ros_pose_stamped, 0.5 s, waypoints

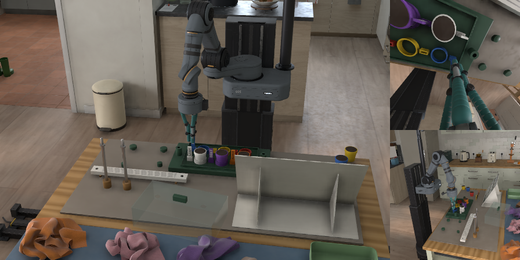R 414 -190 90, 0 0 -100, 87 -49 0, 6. Base. Camera 2207 186 1141, -86 -17 -48, -19 98 -2
pose: {position: {x: 0.4137, y: -0.1904, z: 0.0905}, orientation: {x: -0.864, y: -0.504, z: -0.002, w: 0.000}}
gripper: {position: 0.0056}
base: {forward: 0.0000, left: 0.0000, turn_left: 0.000}

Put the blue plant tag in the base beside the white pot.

pose: {position: {x: 0.4138, y: -0.1904, z: 0.0778}, orientation: {x: -0.864, y: -0.504, z: -0.002, w: 0.000}}
gripper: {position: 0.0061}
base: {forward: 0.0000, left: -0.0001, turn_left: 0.000}
